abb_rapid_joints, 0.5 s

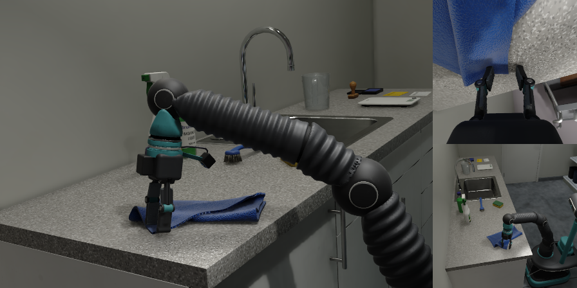R joints -24 20 49 8 103 -37, 557 252 931, 9 18 -98, -89 45 0, 44. Torso joints 141. Camera -111 993 1282, 56 -80 -21, -83 -56 -8
MoveAbsJ [-23.7,19.7,48.5,7.9,102.6,-37.5], vmax, fine, tool0;
g_MoveTo 44.1;
Set_torso [141.3];

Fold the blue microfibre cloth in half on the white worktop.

MoveAbsJ [-23.7,18.9,50.7,7.8,101.1,-37.7], vmax, fine, tool0;
